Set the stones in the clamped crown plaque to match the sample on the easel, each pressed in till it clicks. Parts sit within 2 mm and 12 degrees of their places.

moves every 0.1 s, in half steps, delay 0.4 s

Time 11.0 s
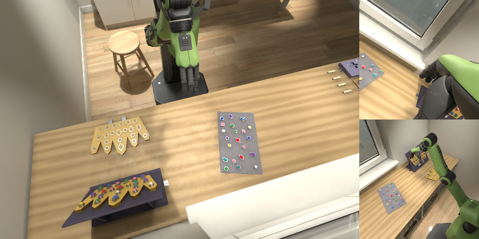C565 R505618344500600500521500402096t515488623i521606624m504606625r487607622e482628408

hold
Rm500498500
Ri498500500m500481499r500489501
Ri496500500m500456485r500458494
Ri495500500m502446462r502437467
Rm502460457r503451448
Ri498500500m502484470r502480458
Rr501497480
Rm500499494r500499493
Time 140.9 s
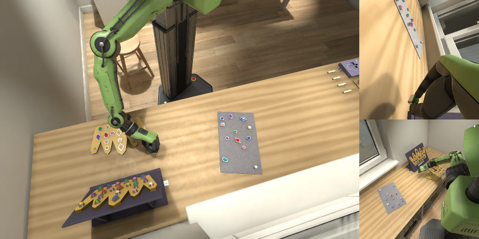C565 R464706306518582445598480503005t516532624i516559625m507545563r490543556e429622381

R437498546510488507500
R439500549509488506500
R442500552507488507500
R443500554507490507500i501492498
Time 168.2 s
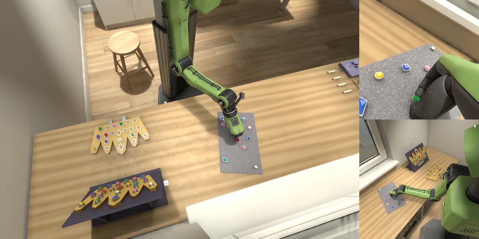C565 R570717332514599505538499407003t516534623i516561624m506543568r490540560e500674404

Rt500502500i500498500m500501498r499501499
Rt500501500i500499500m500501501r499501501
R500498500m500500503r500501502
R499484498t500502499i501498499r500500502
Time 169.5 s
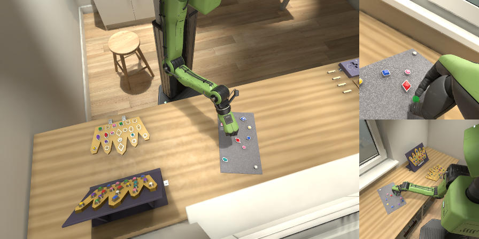C565 R557708327521597493527487405004t515534624i516562625m506544567r490542560e481673403

R397498463494508495500
R397498463495508496500t500503499i500497500
R399498462498506497500
R399498462500506497500
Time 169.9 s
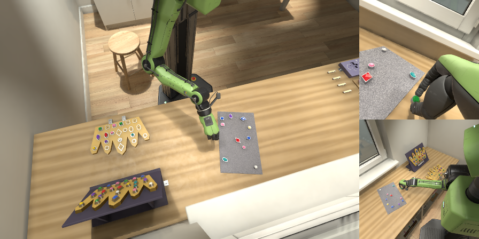C565 R532707319526595481517476404004t515533624i516561624m506544567r490542560e457663399

R399500462503504498500
R397502463506504501500
R397502463508504501500
R398502465508506501500t501504500i501495499
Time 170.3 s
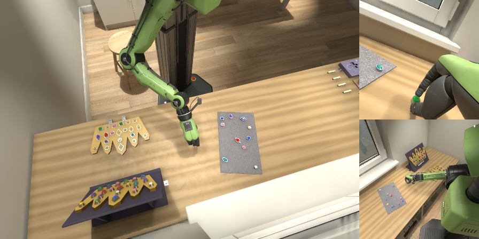C565 R513707313528594479513475404004t515534624i516562625m506544567r490542560e439646391

R399504467510506500500t500503500i500496499
R400504471511506502500t500504499
R405502475511506502500t500505498i500495498m500501499r500500499
R413498479510506503500t501506498i501494498r500500498
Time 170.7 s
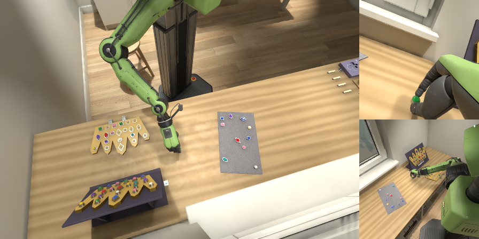C565 R489707304527595483509480402004t515534624i516561625m506544567r490542560e431628383

R418496483510506503500t501507498i501493498m500501498r500501498
R422496485510506503500t501508498i501493498m500500497r500501498
R425496488507506503500r500501498
R427494491507508503500i501492498m500500498
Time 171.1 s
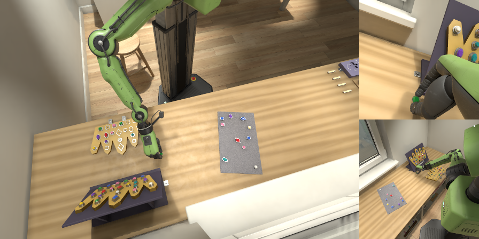C565 R471708299527596488506486401004t515534624i516561625m506544567r490542559e429617377

R428494496507508503500t500509498
R429494497508508501500
R428496503508508501500i502491497
R427498508507508503500
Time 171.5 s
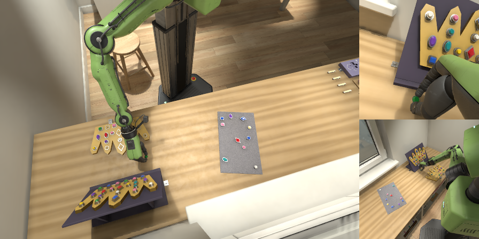C565 R454707297525597493501492400003t515534624i516561625m506544564r490543557e429611375

R426498514507508503500
R426498517507510503500
R428498520505510504500t502510497
R430500523505510504500
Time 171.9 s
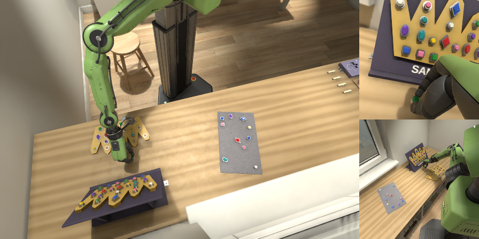C565 R439706297524597497496498400003t514535624i516560625m506545563r490543556e429610375

R430500526507510503500
R434502528507510503500
R439504532504510502500
R445506533504510502500
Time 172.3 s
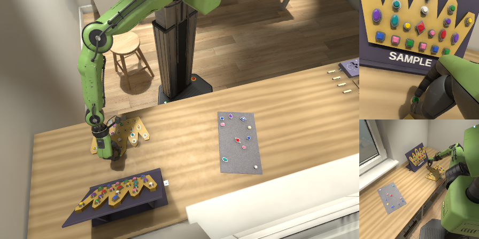C565 R423706301522598500489503401003t514534624i516560625m506545563r490543556e428610377

R457506529504508502500
R472506523503506500500
R487504512
R498500504500502500500
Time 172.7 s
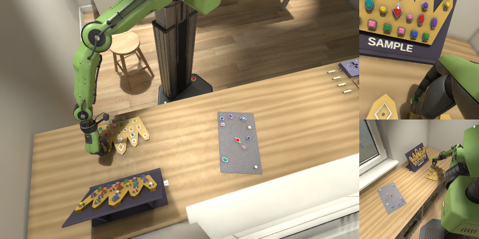C565 R409706307521598502481506402003t515534624i516560625m506545563r490543556e426611380

hold
hold
R506500498502506503500
R512504496505512506500
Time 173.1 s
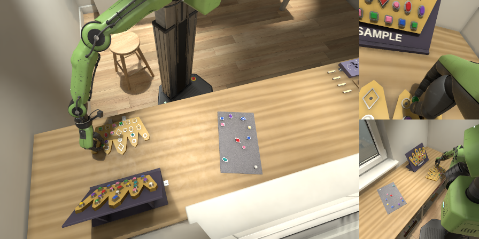C565 R404708311521598503478508403003t515534624i516560625m506545563r490543556e425612381

R515510497503514510500
R513516498498514511500
R508518501493510507500
R502518503491504504500
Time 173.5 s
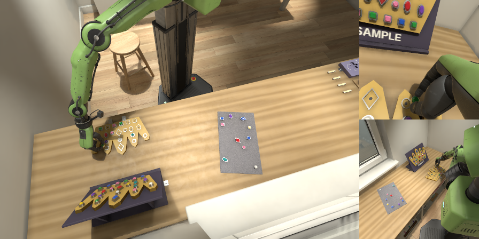C565 R404708310520598504475509404003t515534624i516560625m506545563r490543556e426610379

R500516503491500501500
R498512501493500500500
R501510502494500499500
R503508500
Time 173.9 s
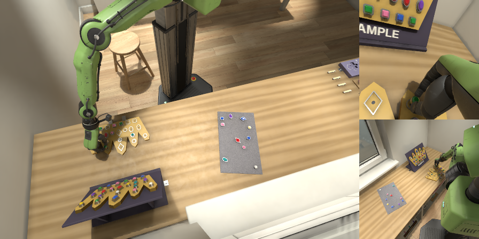C565 R406712310513599500466504406003t515534624i516560625m506545563r490543556e425610380

R501506502497500500500t502510497i500493498
R498506501497500500500
R498506501
hold
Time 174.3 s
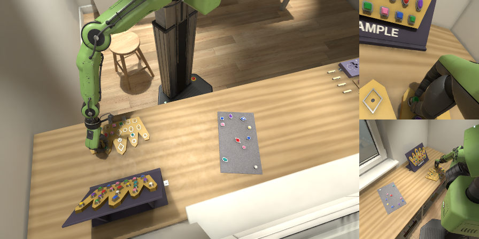C565 R407714310514599496466501406003t515534624i516560625m506545563r490543556e425614383

hold
R500500500t501505499i501496499
R500496500502500499500t500499500i500499500
R499492498503500500500t500498500i500501500
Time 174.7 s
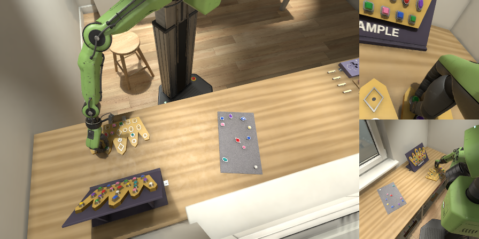C565 R406715310514599495466500406003t516534624i516560625m506545563r490543556e425616384

R500488500504500502500t500497500i500503500
R500490500503500500500i500504500
Rt500496500i500502500m500500502r500499502
Rt500497500m500497504r500499505
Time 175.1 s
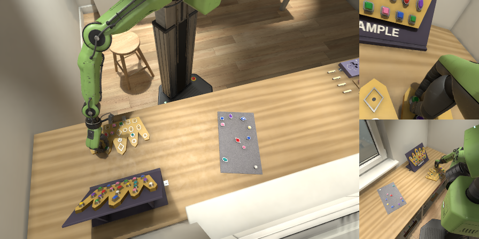C565 R406714310514599496466501406005t516533625i516561625m506545563r490543556e425614383

Ri499501500m500499507r500499505
R500500500m500500504r500499505
R501490502m500500503r500499505e500488497
R501474502m500500502r500499504e500470497
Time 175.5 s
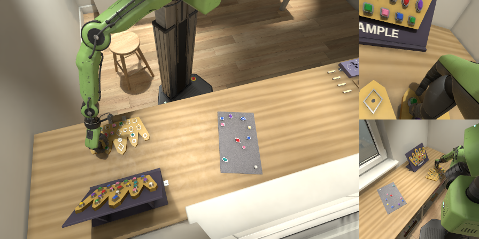C565 R406713310514599497466502406010t515529625i516564625m506544564r490542557e425613382

R502456499m500500502e501454494
R501446502m500500502e503446493
R501444502m500500502e503444493
R501450502m500500502e502448496
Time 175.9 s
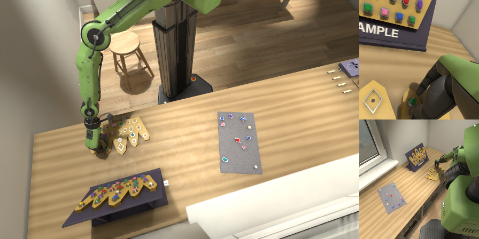C565 R406710310514599498466502406011t515528624i515565625m506543570r490541565e425610382

R501460502m500500502e498460504
R501476504m500501502e499478506
Re500492503
hold
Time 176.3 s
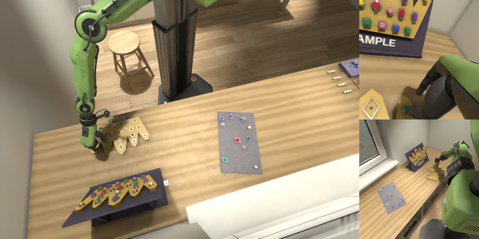C565 R406701310514599498466503406011t515528624i515565625m507542572r490540566e425599381

R500502497
hold
Rt500499500i500501500
R509502499500498503500t500497500i500503500
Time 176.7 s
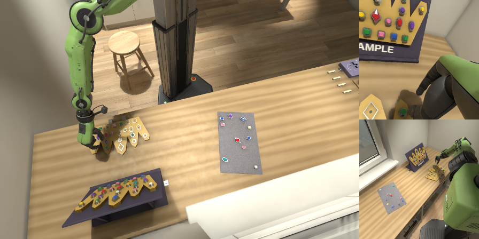C565 R406696310514599497466502406011t515528624i515565625m507543574r490540566e425596382

R520506493498492504500
R538510487496484505500
R554516483494478509500
R571520478491474511500
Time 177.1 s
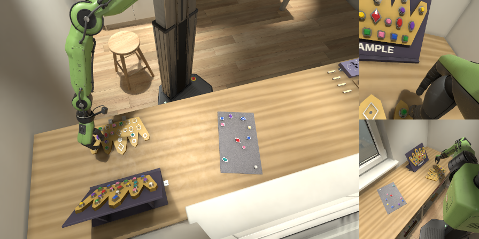C565 R406697310514599497466502406012t515528625i515566625m507543574r490540566e425596382

R581520476489470515500
R590520477489466515500
R595516478489466515500
R596514480489468515500
